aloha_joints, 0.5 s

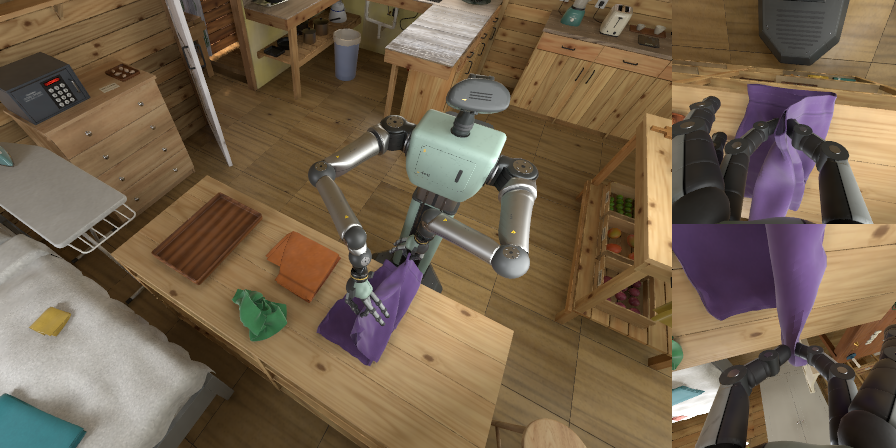R joints 85 27 -91 87 -61 -17 56, 665 -47 218, 39 25 -88, -5 97 25, 0, tips 0 -1 140, 23 103 128, 0 16 146, -23 105 127. L joints 89 15 -110 131 -69 -17 112, 299 17 143, 0 -12 -99, 0 99 -12, 0, tips 0 8 146, 23 -78 145, 0 -8 148, -23 -78 145. Torso joints 850. Base. Camera 1086 86 1312, -53 -30 -80, -51 86 2
[1.550, 0.268, -1.917, 2.283, -1.199, -0.293, 1.958, 0.00, 0.000, 0.008, 0.146, 0.023, -0.078, 0.145, 0.000, -0.008, 0.148, -0.023, -0.078, 0.145, 1.481, 0.472, -1.587, 1.527, -1.062, -0.290, 0.971, 0.00, 0.000, -0.001, 0.140, 0.023, 0.103, 0.128, 0.000, 0.016, 0.146, -0.023, 0.105, 0.127, 0.850, 0.000, 0.000, 0.000]

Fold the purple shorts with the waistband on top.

[1.536, 0.072, -1.958, 2.121, -1.222, -0.243, 2.013, 0.00, 0.000, -0.016, 0.132, 0.023, -0.078, 0.145, 0.000, 0.028, 0.125, -0.023, -0.078, 0.145, 1.385, 0.623, -1.581, 1.492, -0.934, -0.157, 0.785, 0.00, 0.000, 0.000, 0.139, 0.023, 0.103, 0.129, 0.000, 0.005, 0.141, -0.023, 0.105, 0.126, 0.848, 0.000, 0.000, 0.000]
